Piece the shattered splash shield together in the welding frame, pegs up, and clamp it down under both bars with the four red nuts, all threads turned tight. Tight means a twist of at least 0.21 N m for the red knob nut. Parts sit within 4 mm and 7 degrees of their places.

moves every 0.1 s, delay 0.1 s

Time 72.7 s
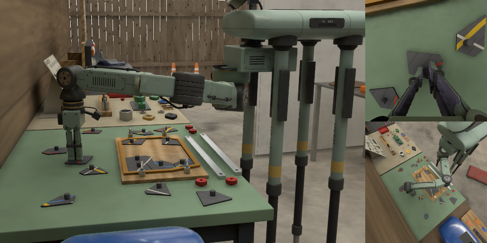C513 R416601571500600500503500400011e503546548

R508474507
R518478515500499500500e513485498
R531488525500498500500e519487495
R540496532500497499500e525491492
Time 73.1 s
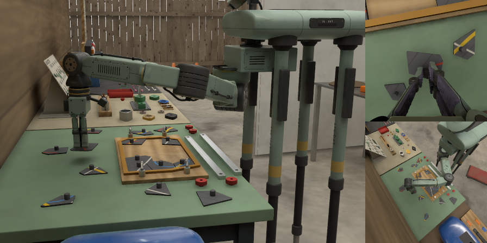C513 R422592576499600499504499400011e506541548

R546499537501497499500e526493492
R547500538501497499500e524493494
R548501539501497499500e523493495
R548500540501497499500e519493497
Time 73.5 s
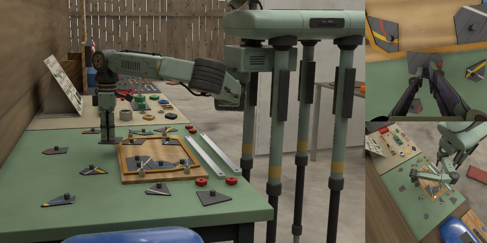C513 R441591592499600499508499400011e517537545

R548500539501497499500e517492498
R546500537501497499500e514491500
R543500535501497499500
R535502528
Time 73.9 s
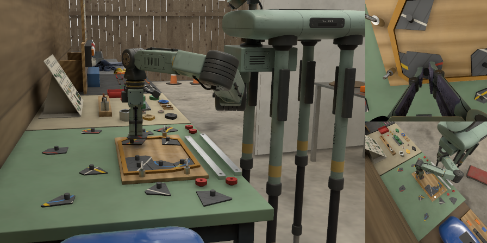C513 R462591608499600499513499401011e525533544

R523503519501498499500
R512506511e495511497
R504509504e492519495
R501508501e494515496
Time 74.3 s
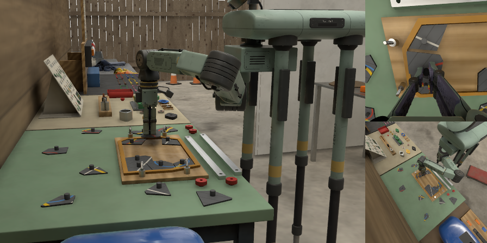C513 R471593616499600500515500401011e526533544

hold
hold
hold
R500503500500499500500
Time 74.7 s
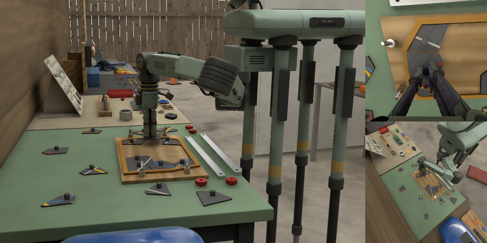C513 R471595616500600500515500401011e525537543

R500507500
R500508500500499500500
R500508500500499500500
R501508500500499500500
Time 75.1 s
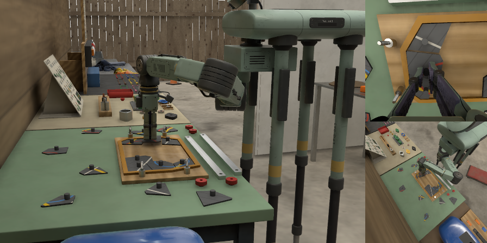C513 R471597616500600500517500401011e524538543

R501506500
R500503500
R500502501
R500501502
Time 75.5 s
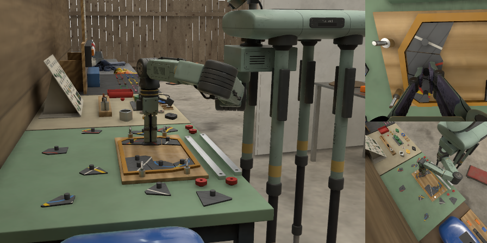C513 R471600616500600500517500402011e524539543

R500500503
hold
hold
hold
